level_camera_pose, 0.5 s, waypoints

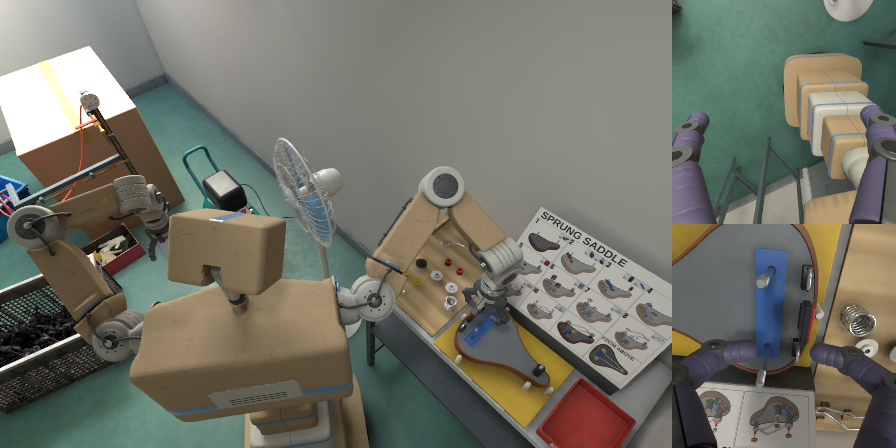R 346 1074 530, 4 100 1, -69 2 73, 41, tips 0 -29 130, 0 28 130. L -528 939 682, 0 100 0, 99 0 13, 126, tips 0 75 146, 0 -74 147. Base. Camera 1203, -5 77 63, 100 7 0
R587768383504600501431502573041t500500500i500500500 L368735420500600500599500513126t500500500i500500500 B500500500

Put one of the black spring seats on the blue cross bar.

R564777426501600500405501530046t500498500i500503500 L368735421500600500599500513126
